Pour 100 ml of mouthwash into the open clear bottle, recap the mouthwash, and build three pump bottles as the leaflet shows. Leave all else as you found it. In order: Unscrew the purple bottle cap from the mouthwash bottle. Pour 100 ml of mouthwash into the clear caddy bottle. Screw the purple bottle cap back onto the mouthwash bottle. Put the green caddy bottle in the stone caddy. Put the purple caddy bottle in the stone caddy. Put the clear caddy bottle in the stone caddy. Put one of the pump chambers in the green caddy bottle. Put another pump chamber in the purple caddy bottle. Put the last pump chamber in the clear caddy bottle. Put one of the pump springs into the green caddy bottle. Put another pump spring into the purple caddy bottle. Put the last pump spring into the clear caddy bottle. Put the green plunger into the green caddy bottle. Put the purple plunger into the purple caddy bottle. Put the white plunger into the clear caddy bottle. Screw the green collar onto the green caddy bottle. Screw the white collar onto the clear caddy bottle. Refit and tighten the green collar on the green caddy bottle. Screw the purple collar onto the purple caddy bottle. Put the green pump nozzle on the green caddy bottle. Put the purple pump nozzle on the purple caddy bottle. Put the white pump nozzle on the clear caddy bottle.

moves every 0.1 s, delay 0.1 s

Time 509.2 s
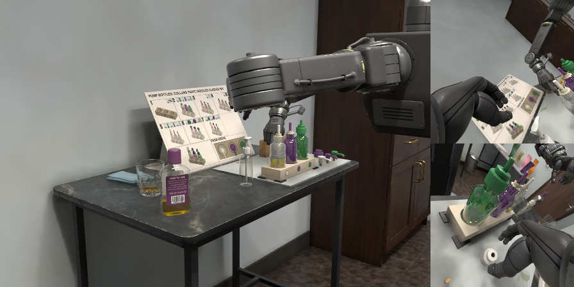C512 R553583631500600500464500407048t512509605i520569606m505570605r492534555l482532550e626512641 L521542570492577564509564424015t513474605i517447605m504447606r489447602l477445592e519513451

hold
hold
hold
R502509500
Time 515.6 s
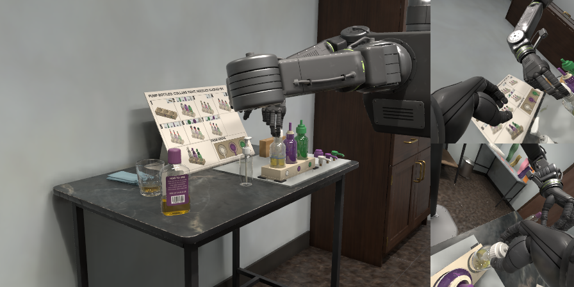C512 R548560589501600501464501407028t513520605i520559606m506560605r492536548l482534544e618491636 L521542571492577564509564424015t513474605i517447605m504447606r489447602l477445592e518513452

R506501502t500504499l501499502
R505501504t501503500m500498500r500500502
R502501505r500500502l500499502
R499501504i500499499r500499502l500500502
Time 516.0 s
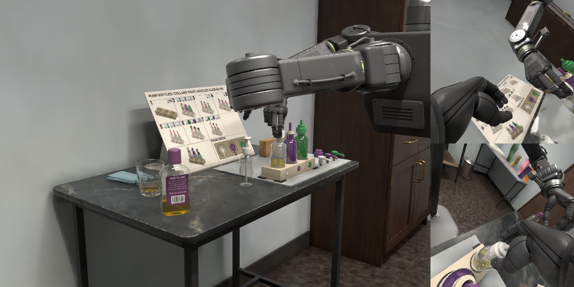C512 R549560590501600501464501407029t513519605i520560606m506561605r492535551l482533546e619491636 L521542571492577564509564424015t513474605i517447605m504447606r489447602l477445592e518513451

R497500503
R497499500t500503499r500500501
R499500498r500500501
R502501497t500502499l500500501
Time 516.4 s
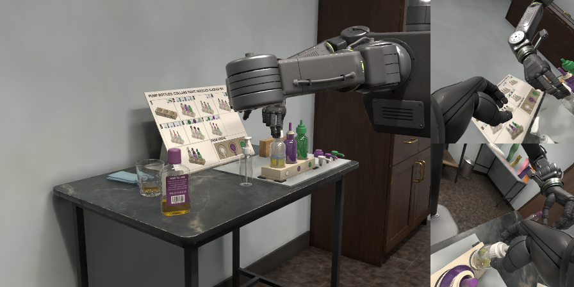C512 R548560590501600501464501407029t513519605i520560605m506561605r492534553l482533548e619492636 L521542571492577564509564424015t513474605i517447605m504447606r489447602l477445592e518513451

Rt500507499i499498500m500496499
Rt500512497i499496499m500494498r500500499l500500499
R502500499t501519495i499493499m499491497r500500498l500500498
Rt501519494i499492498m499490497
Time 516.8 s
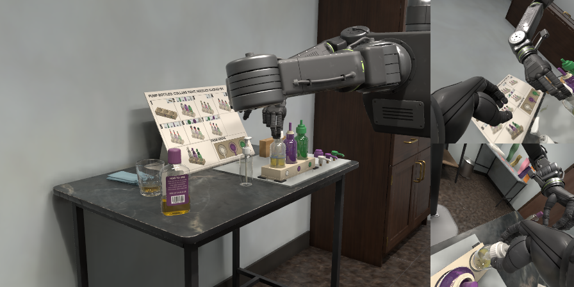C512 R548561590501600501464501407027t513521604i520560605m506561605r492534552l482533547e619492636 L521542571492577564509564424015t513474605i517447605m504447606r489447602l477445592e518513451

Rt501517495m499491497r500500498l501501498
Rt501514497i499493499m500492498r499500498
Rt500512497i500494499r499500498l500501498
Rt500510497i500495499m500493498r500500498e500505501
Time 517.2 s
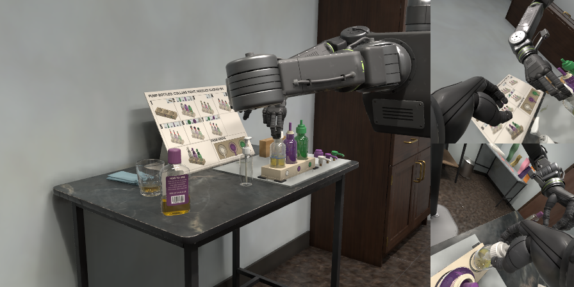C512 R548561589501600501464501407027t513521604i520560605m505561605r492534550l482534545e619492636 L521542571492577564509564424015t513474605i517447605m504447606r489447602l477445592e518513451

Rt500508498i500497499m500495498r500501498l500500498e503517505
Rt500506499i499498500m500496499e504529507
Rr500501500e506536508
Rt500514497i499495499m500493498l500500501e507537507 L501500500
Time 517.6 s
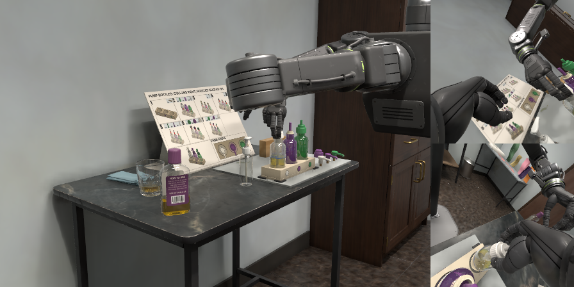C512 R548561589501600501464501407028t513520604i519560606m505561605r492535548l482534543e620499638 L521542571492577564509564424015t513474605i517447605m504447606r489447602l477445592e518513451

R501501501t502527491i499488497m500487495r500500501
R501503501t504536483i498482494m499481492
R501504500t503534485i498483495m499482493r500501499l500500499
R501505500500502500500t503531487i499484495
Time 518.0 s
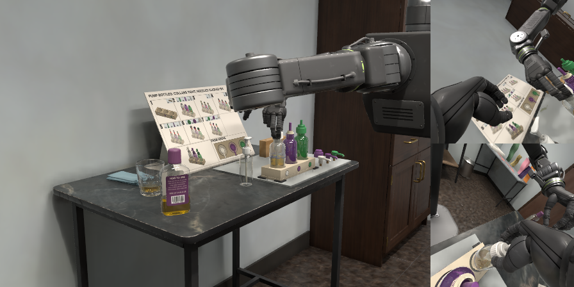C512 R548561589501600501464501407025t513522604i519559605m504560605r492535549l482534544e621505639 L521542571492577564509564424015t513474605i517447605m504447606r489447602l477445592e518513451

R501504500500511500500t502528488i499485496m501484494l500501499
R502504500500522500500t501523492i499489497m501487496r500500499
R502503500501539500500t501518494i499492498m501490497
R502503500501552500500t500513497i499496499m500493499l500500499
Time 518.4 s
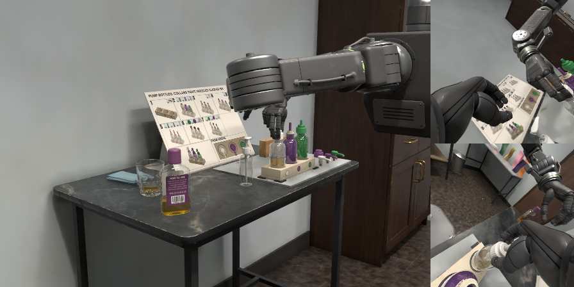C512 R548562589502600501446502416026t513521604i520558605m506560604r492536547l481535543e624503640 L521542571492577564509564424015t513474605i517447605m504447606r489447602l477445592e518513451

R502503500500558500500t500511497i499497499m500494499
R503503499499557501500e501463494
R503503499499558501500t501517495i499494499m499492498l501500500
R503503499499561501500t503525492i499490498m499487497l501500501
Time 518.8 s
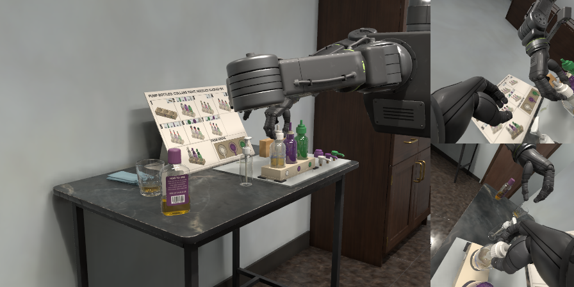C512 R549562589503600501407503464027t512521604i520559605m506561604r492536547l481535542e625492639 L521542570492577564509564424015t513474605i517447605m504447606r489447602l477445592e518513452

R501502499499566502500t505537483i498483495m499481493r500500501e478508492
R501502499500569502500t507543476i497478493m499476490e466506485
R501502498500570502500t507541477i497479493m498477490r499500500e453486471
R501502498501570501500t506537481i498481494m496479492e445466456
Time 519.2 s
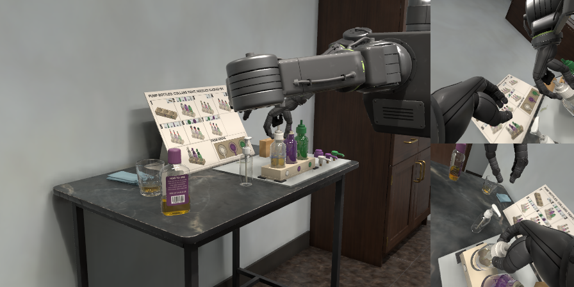C512 R548562589502600498407503536025t511522604i520558605m509561604r492536548l482535543e617492635 L521542571492577564509564424015t513474605i517447605m504447606r489447602l477445592e518513452

R501502499501569500500t507532486i498485496m496482494l500500499e442450439
R501502500502570500500t505524491i499489497m500486496r500501499e445448428
R502502501502570500500t504517495i499492499m500489498e453464432
R502502501502570500500t502513497i500494499m499492499e460479438
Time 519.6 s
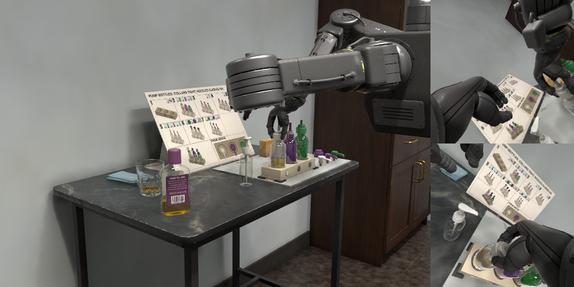C512 R548562588500600497457503590026t513522604i520559605m505561605r491536547l482535542e601477616 L521542570492577564509564424015t513474605i517447605m504447606r489447602l477445592e518513452

R502502500501561500500t501509498i500495499m500493499e470490451
R502502499501540500500t500508498i499496499m500494499
Rt500509498l500500501
R502502499500508499500t501515496i499494499m500491498r500499501
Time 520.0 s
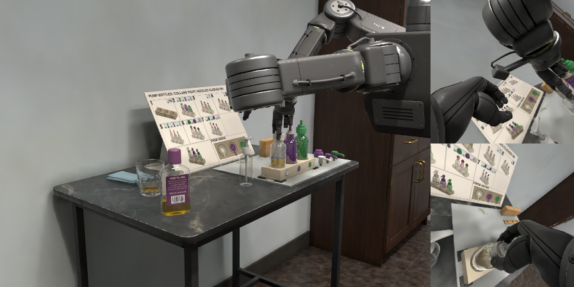C512 R548562588498600499508501600027t513521604i520560605m505561605r491537547l482535542e594474604 L520542571492577564509564424015t513474605i517447605m504447606r489447602l477445592e518513452

Rt502524492i499489498m500487496
Rt504535484i498483495m499482493
Ri498483495
Rt503532486i498484495r500501499
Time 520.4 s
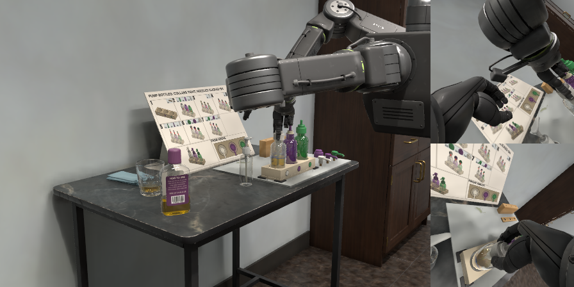C512 R548562588499600499510501599025t514522604i519559605m505561605r491536548l481535543e593474603 L521542571492577564509564424015t513474605i517447605m504447606r489447602l477445592e518513452

Rt503529488i499485496m500483494
Rt502526490i499487496m500485495
Rt501521493i499490498m500488497l500500499
Rt500516495i499493498m500490497
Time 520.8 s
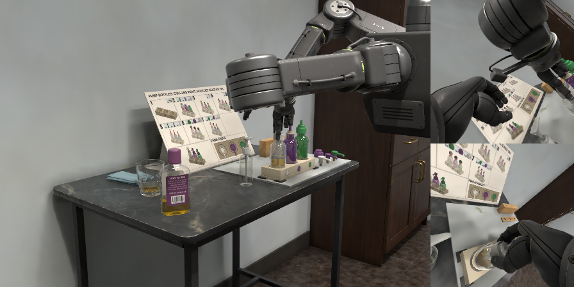C512 R548562588499600499511501599025t514522604i520559605m505561605r491536547l481535543e593474603 L521542571492577564509564424015t513474605i517447605m504447606r489447602l477445592e518513452

Rt500514496i499494499m500492498
Rt500511497i499495499m500493498
Rt500512497i499494499m500492498
Rt501518494i499491498m500489497l501500501
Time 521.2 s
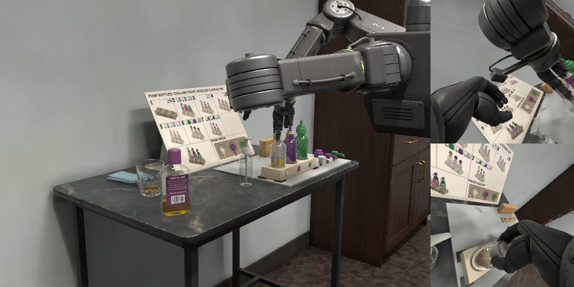C512 R548562588499600499511501599027t514521604i520560605m505561605r491536547l481535542e593474603 L521542571492577564509564424015t513474605i517447605m504447606r489447602l477445592e518513452

Rt502527490i499486497m499485495
Rt503532487i498484496m499482494
Rt503534485i498483495m499481493
Rt503533485
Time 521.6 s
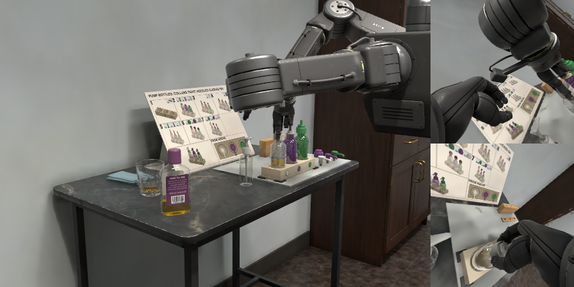C512 R548562588499600499511501599025t514522604i520559605m505560605r491537547l482535543e593474603 L521542571492577564509564424015t513474605i517447605m504447606r489447602l477445592e518513452

Rt502528488i498486496m500484495
Rt501522492i499489497m500487496
Rt500517495i499492498m500490497l500500499
Rt499513497i499494499m500492498
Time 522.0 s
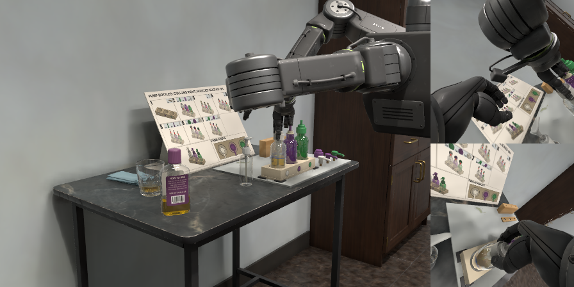C512 R548562588499600499511501599026t514522604i520559605m506561605r491537547l482535543e593474603 L521542571492577564509564424015t513474605i517447605m504447606r489447602l477445592e518513452

Rt499510497i499496499m500493498
Rt499510498m500494499
Rt500512497i499495499m500493498
Rt500519494i499491498m499489497l500500501
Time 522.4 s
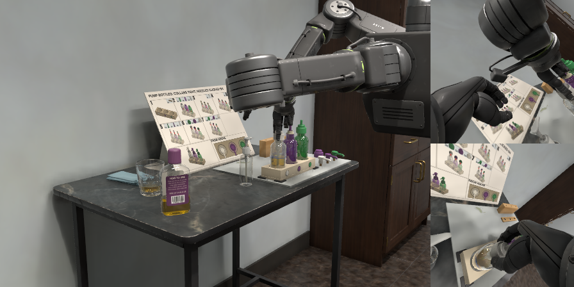C512 R548562588499600499511501599027t513521604i520560605m506561605r492536547l482535542e593474603 L521542571492577564509564424015t513474605i517447605m504447606r489447602l477445592e518513452

Rt502529489i498486497m499484495r500499501
Rt503534485i498483495m499482493
hold
Rt503532486i498484495r500501499
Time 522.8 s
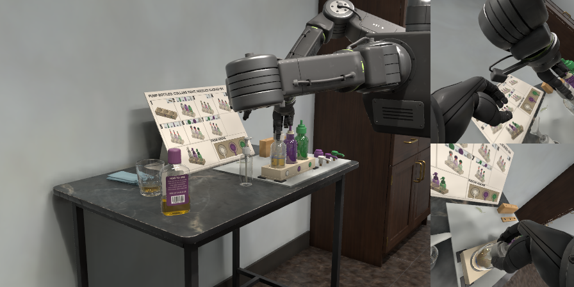C512 R548562588499600499511501599025t513522604i520559605m506561605r492536548l481535543e593474603 L521542571492577564509564424015t513474605i517447605m504447606r489447602l477445592e518513452

Rt502529488i499486496m499484495
R502501500500500500500t501520493i499490498m499489497r500500499
R502497502t500507498i500497499m500496499r500499500e500496496
R502493503501499499500t500499500i499500500m501500500r500499501e501493495
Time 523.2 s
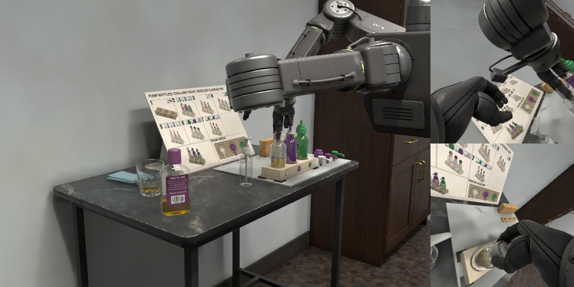C512 R548562588499600499511501599026t513521604i520559605m506561605r492536547l481535543e593474603 L521542571492577564509564424015t513474605i517447605m504447606r489447602l477445592e518513452

R502493503501494499500t500499500i499501500m500501500e503494500
R501494502501486499500t500499500i500502500m500502500e506499509
R501497501501469500500t500499500i500503500m500502500e512501521
R501499501500454500500t500494500i500506500m500505500r500500501l500499501e519494522
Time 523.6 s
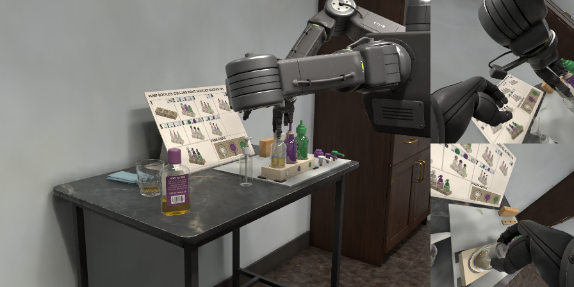C512 R548561589500600500497500600031t513519604i520562605m506563605r492535548l481535543e595473605 L520542570492577564509564424015t513474605i517447605m504447606r489447602l477445592e518513452

R501499500500442501500t500492500i500506500m500506500
R502499499500437500500i500504500m499504500r500499505l501498503e532499538
R502499499500435500500m499500500l501498503e539517554
R502499499500434500500l501499504
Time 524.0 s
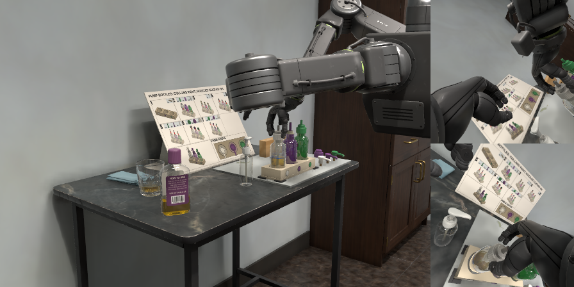C512 R548561589501600500436501577044t513512604i520567606m505568605r492534552l482533546e604472616 L521542570492577564509564424015t513474605i517447605m504447606r489447602l477445592e518513452

R502500500500434501500m500499500r500500502l500500503
R502500500500434501500r500500502
R502499500500434501500
R503499500499436500500l500500501e529503519
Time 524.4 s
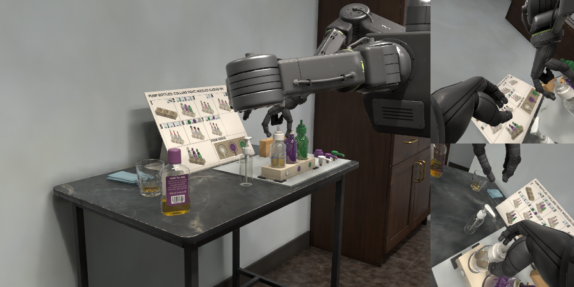C512 R548561589502600501401501514043t513511604i520567606m505567605r492534554l482533549e617476629 L521542571492577564509564424015t513474605i517447605m504447606r489447602l477445592e518513451

R502499500499443501500r500499501e517495507
R500498501498452502500e509498504
R498497501499460503500e508518512
R497497500499459502500e513552527
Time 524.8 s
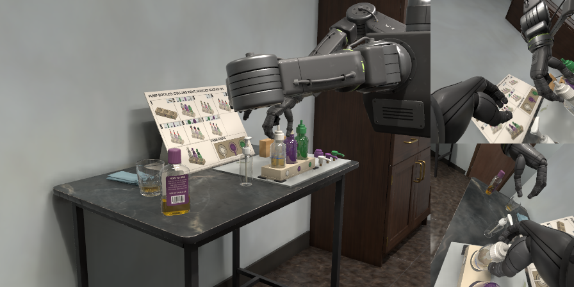C512 R548561589501600501410502457043t513511604i520567606m505567605r492534555l482533550e621476632 L520542571492577564509564424015t513474605i517447605m504447606r489447602l477445592e518513451

R499499500499452501500
R502500501498442500500
R504499501498436500500
R503499499497443501500
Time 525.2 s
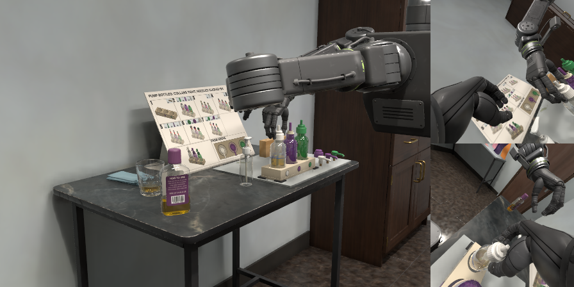C512 R548561589501600502447502415044t513511604i520567606m505567605r492533555l482533550e622498639 L521542571492577564509564424015t513474605i517447605m504447606r489447602l477445592e518512451

R502498498498462501500
R502499498499480501500
hold
R502500500
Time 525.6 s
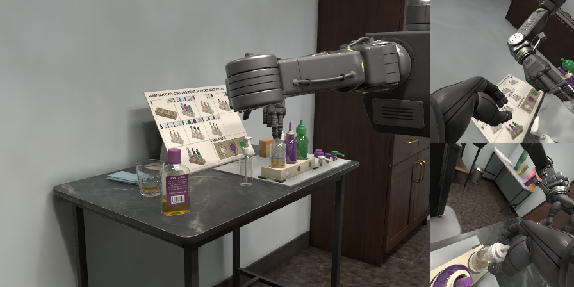C512 R548561588500600500478500402044t513511604i520567606m505567605r492533555l482533550e619504638 L520542571492577564509564424015t513474605i517447605m504447606r489447602l477445592e518512451

hold
hold
hold
hold
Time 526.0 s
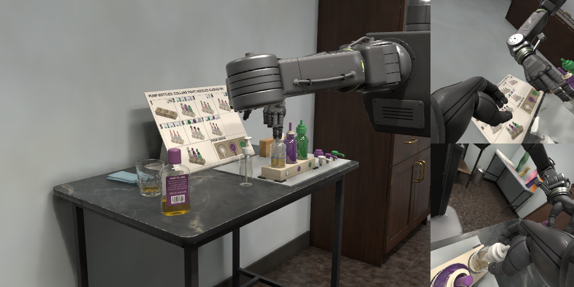C512 R548561589500600500478500402044t513511604i520567606m505567605r492533555l482533550e619504638 L521542571492577564509564424015t513474605i517447605m504447606r489447602l477445592e518512451

hold
hold
hold
hold
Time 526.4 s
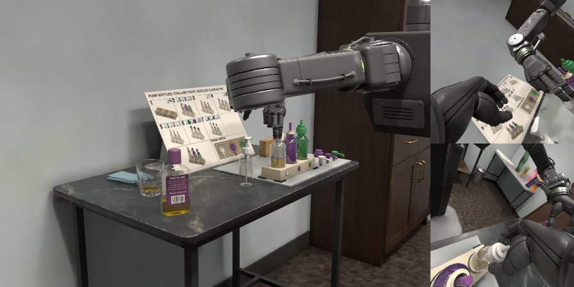C512 R548561589500600500478500402044t513511604i520567606m505567605r492533555l482533550e619504638 L521542571492577564509564424015t513474605i517447605m504447606r489447602l477445592e518512451

hold
hold
hold
hold
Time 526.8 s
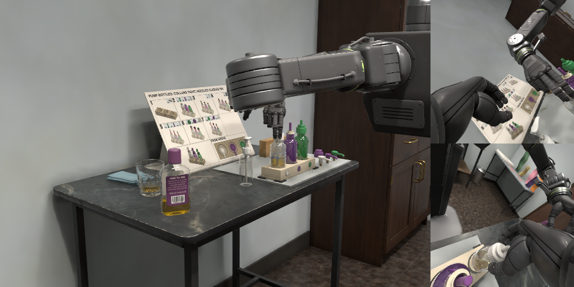C512 R548561589500600500478500402044t513511604i520567606m505567605r492533555l482533550e619504638 L521542571492577564509564424015t513474605i517447605m504447606r489447602l477445592e518512451

hold
Rt499506500i500495500m500495500
R501499500t499510500
Rt500505500i500495500m500495500
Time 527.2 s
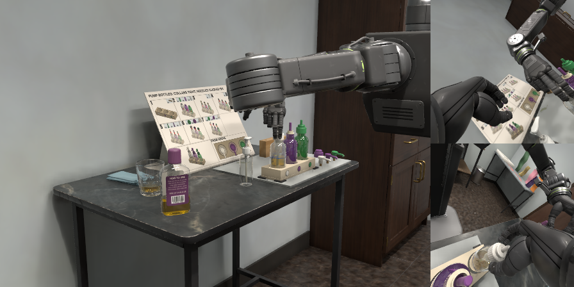C512 R548561589500600500478500402036t512515604i520564606m505564605r492533555l482533550e619504638 L521542571492577564509564424015t513474605i517447605m504447606r489447602l477445592e518512451

Rt500504500i500494500m500495500
R501500500t500503500i500495500m500495500
R501502500t500499500i500498500m500498500
R501504500t502520494i499491497m500491496r500500499
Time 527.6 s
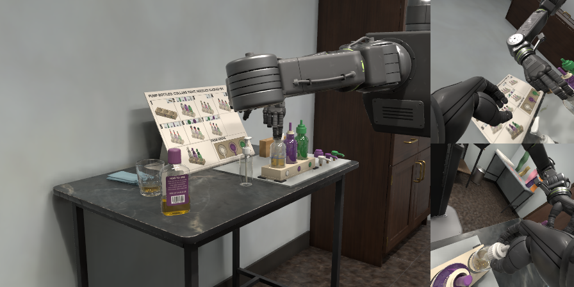C512 R548561589500600500478500402029t512517605i520559606m505559606r492533555l482533550e618504638 L521542571492577564509564424015t513474605i517447605m504447606r489447602l477445592e518512451

R502505500500502500500t505540482i498481493m499483492r500500498l501500498
R501505500500511500500t507549470i497475489m499477488r500500497
R501504500500522500500t508548470i497474489m499477488e512490505
R501504500500539500500i498473489m500476488r500500498l501500498e517478506
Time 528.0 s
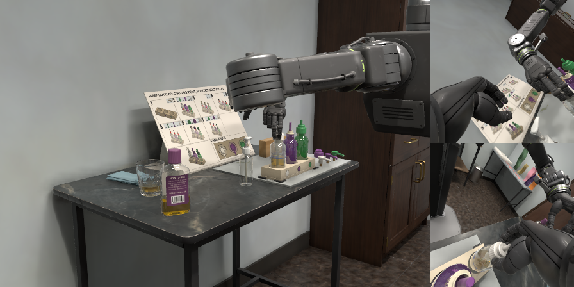C512 R548562589500600500469500405025t513521604i516559605m503558604r492533553l482533548e620504638 L521542571492577564509564424015t513474605i517447605m504447606r489447602l477445592e518513451

R501504500500551500500t506544474i501473490m502478490r500500498e517462503
R501504500499555500500t503539480i500478492m500481492r500500498l500500498e509450495
R502503500499552500500t501533486i498482495m500485495r500500498l500500498e501444487
R502504499499549500500t499525491i499487497m502489497r500500498e499463490
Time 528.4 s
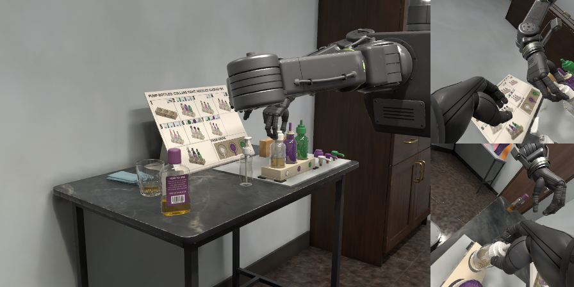C512 R548562589501600502423501436024t513521604i521558605m504557604r492533551l482533545e624489638 L521542571492577564509564424015t513474605i517447605m504447606r489447602l477445592e518513452

R503504499499551500500t499517495i498491498m501493498r500500498l500501498e500493498
R501504500499556501500t500510498i499494499m500496499r500501498e496517503
R500503501499562502500t503507499i499496499m500496499e488522501
R499503502500565503500t505507499l500501499
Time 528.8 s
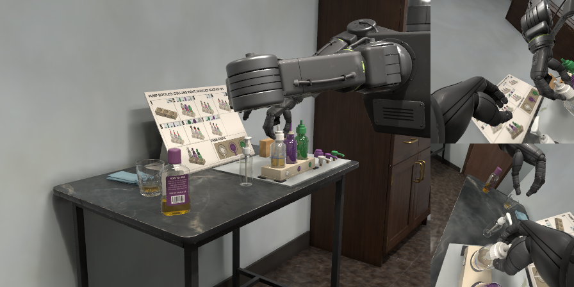C512 R548562589503600500401503489027t509520604i521558605m505559605r492534548l482534544e623489637 L521542570492577564509564424015t513474605i517447605m504447606r489447602l477445592e518513452

R500503501500567503500t505513498i498494499m500493499r499501500e463506482
R500502500501568502500t505526492i498487497m500488496l500501501e452486468
R501502499501568501500t507540481i497479493m499481492l500500501e445464450
R501502500502565501500t508545475i497476491m499478490r500501500e446454438
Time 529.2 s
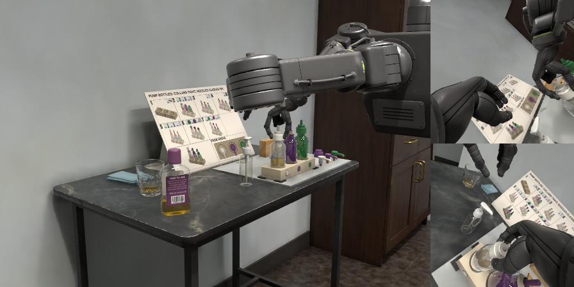C512 R548562589501600498419502559025t511520604i521557605m505558604r491535548l482535544e610486629 L521542571492577564509564424015t513474605i517447605m504447606r489447602l477445592e518513452

R501502501502549501500t508543477r500501499l500500499e461463448
R502501501502529501500t508539480i495479492m501480492
Rt507533485i494484494m502484494
R502502502501505500500t507525491i494487496m503488496r500501499l500501499
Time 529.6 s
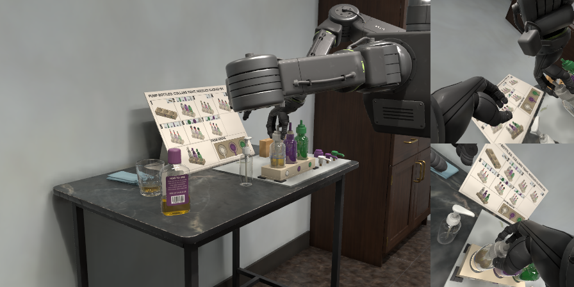C512 R548562589500600500450500587024t511521604i521557605m504558605r491536548l482535543e601477617 L520542570492577564509564424015t513474605i517447605m504447606r489447602l477445592e518513452

Rt505517495i497490497m502492497
Rt503512497i497492498m502495498
Rt501509498i498493498m501496499
Rt501507499i498495499m501498500
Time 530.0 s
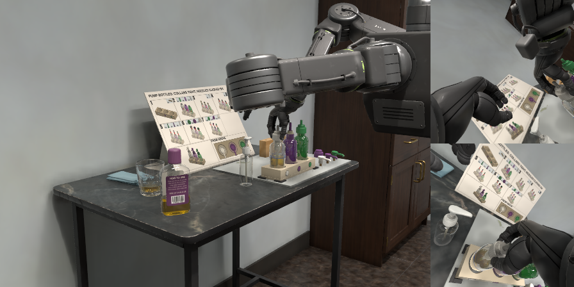C512 R548562589500600500452500588026t513519604i520559605m505558605r491536547l481536542e601477616 L521542570492577564509564424015t513474605i517447605m504447606r489447602l477445592e518513452

Rt501508499i498494499m501497500r500500501l501499501
Rt502518496i498490498m500493498r500499502l501499502
Rt503532488i498483495m499486495
R502501500m499485494
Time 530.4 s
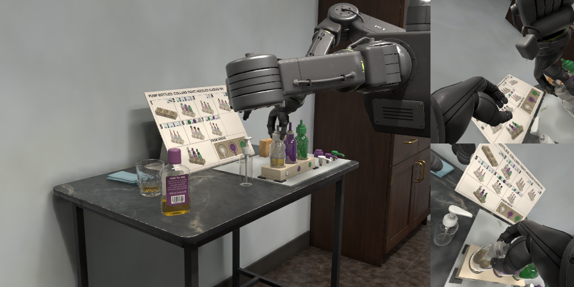C512 R548562589500600500452500588026t513520604i520558605m505558605r492536549l482535544e601477616 L521542570492577564509564424015t513474605i517447605m504447606r489447602l477445592e518513452

R502498500t501512497i499494498m500495498r500500499l500500499e500496497
R501494500t500498500i499501500m501501500e502490496
R501494500500494500500t500497500i499502500m501502500e504489497
R501494500500486500500t500497500i499502500m501502500r500501499
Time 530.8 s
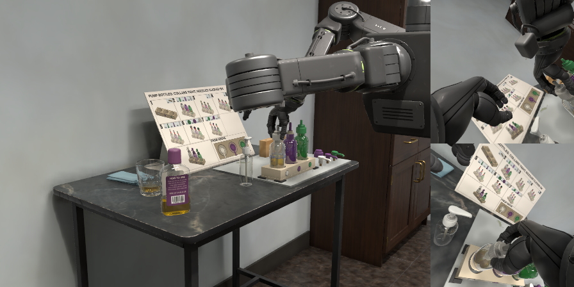C512 R548562589500600500451500587029t513518604i520560605m505560605r492535548l482535543e601475615 L520542571492577564509564424015t513474605i517447605m504447606r489447602l477445592e518513452

R502496500500469500500t500498500i500503500m500503500r500501500
R502498500499453500500t500495500i500505500m500506500r500500501l500500501e531511535
R502499500500440500500t500495500i500506500m500506500r500498503l500499503
R502500500500434500500r500499503
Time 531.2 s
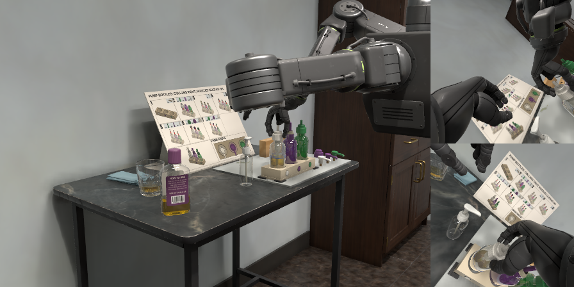C512 R548561589501600500419501558039t513513604i520565605m505565605r492535549l482534544e609475623 L521542570492577564509564424015t513474605i517447605m504447606r489447602l477445592e518513452

R502500500500432501500r500498503l501499504
R502500499500432500500r500498503e533501521
R502499499499441501500r500498503l500499503
R501498500499452501500r500500502l500499502
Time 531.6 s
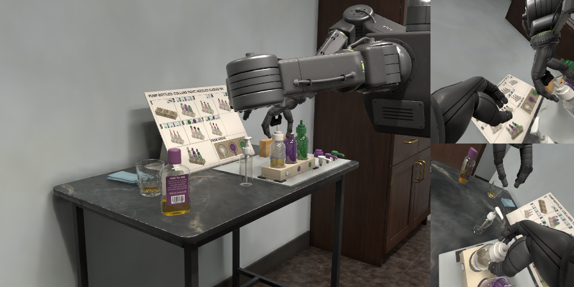C512 R548562589502600501401502489043t513512604i520567605m505567605r492533553l482533548e620476631 L521542571492577564509564424015t513474605i517447605m504447606r489447602l477445592e518513451

R500498500498462502500e498479487
R498497501499467502500r500501501l500500501
R497497500499465502500r500500501e513548529
R500499501500456501500r500500501e518582541
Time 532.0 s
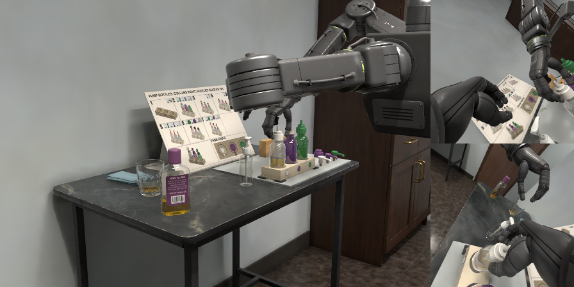C512 R547561588501600501413501450043t513512604i520567605m505567605r492533554l482533550e621475631 L520542570492577564509564424015t513474605i517447605m504447606r489447602l477445592e518513451

R503500502499446500500r500500501
R504499503498438500500
R504498500498440501500
R503498498497456501500e482529495
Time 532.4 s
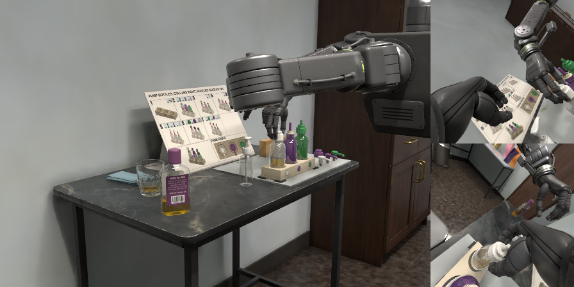C512 R548561589501600501458502409043t513512604i520567605m505567605r492533555l482533550e621500639 L521542571492577564509564424015t513474605i517447605m504447606r489447602l477445592e518513451

hold
hold
hold
hold
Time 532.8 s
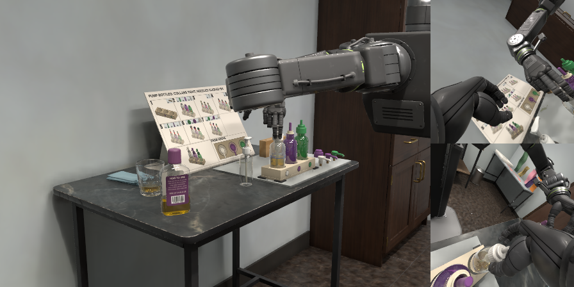C512 R548561589500600499478499402043t513512604i520567605m505567605r492533555l482533550e618503638 L521542571492577564509564424015t513474605i517447605m504447606r489447602l477445592e518513451

hold
hold
hold
hold
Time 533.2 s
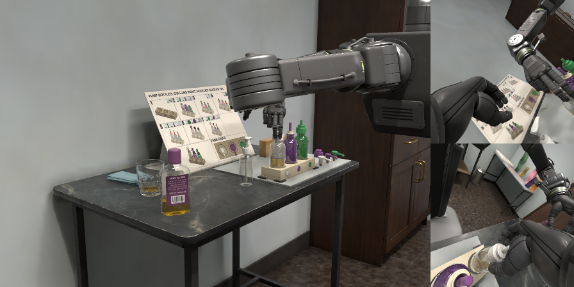C512 R548561589500600499478499402043t513512604i520567605m505567605r492533555l482533550e618503638 L521542571492577564509564424015t513474605i517447605m504447606r489447602l477445592e518513451

R501500501
hold
hold
hold
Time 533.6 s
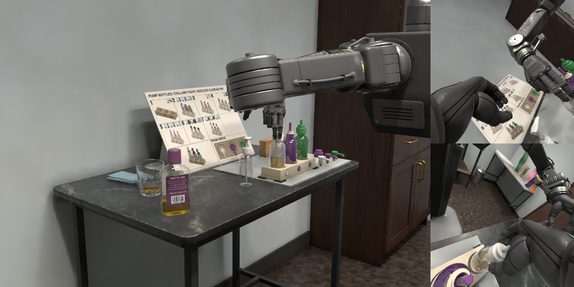C512 R548561589500600499478499402043t513512604i520567605m505567605r492533555l482533550e618503638 L521542571492577564509564424015t513474605i517447605m504447606r489447602l477445592e518513451

hold
hold
hold
hold
